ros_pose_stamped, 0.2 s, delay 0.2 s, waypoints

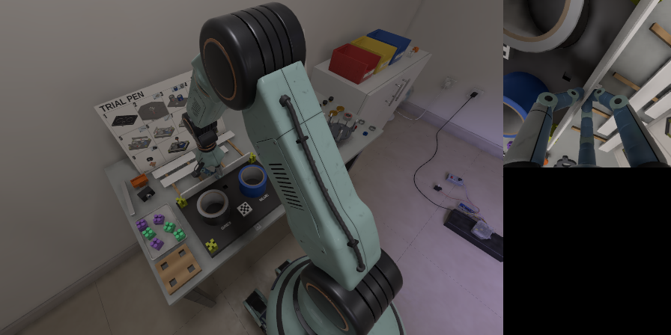R 463 -14 74, -3 -2 -100, 100 1 -3, 2, tips 0 -13 146, 6 3 146, -6 3 146. Base. Camera 30 163 710, 46 -38 -80, -63 -78 0
pose: {position: {x: 0.4633, y: -0.0138, z: 0.0744}, orientation: {x: -0.704, y: -0.710, z: 0.017, w: 0.002}}
gripper: {position: 0.0016}
thumb: {thumb_x: 0.0000, thumb_y: -0.0131, thumb_z: 0.1464}
index: {index_x: 0.0055, index_y: 0.0031, index_z: 0.1463}
middle: {middle_x: -0.0062, middle_y: 0.0031, middle_z: 0.1461}
base: {forward: 0.0000, left: 0.0000, turn_left: 0.000}

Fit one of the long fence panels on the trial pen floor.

pose: {position: {x: 0.4633, y: -0.0139, z: 0.0667}, orientation: {x: -0.704, y: -0.710, z: 0.017, w: 0.002}}
gripper: {position: 0.0056}
thumb: {thumb_x: 0.0000, thumb_y: 0.0059, thumb_z: 0.1354}
index: {index_x: -0.0085, index_y: -0.0119, index_z: 0.1343}
middle: {middle_x: 0.0068, middle_y: -0.0099, middle_z: 0.1351}
base: {forward: -0.0003, left: 0.0004, turn_left: 0.000}
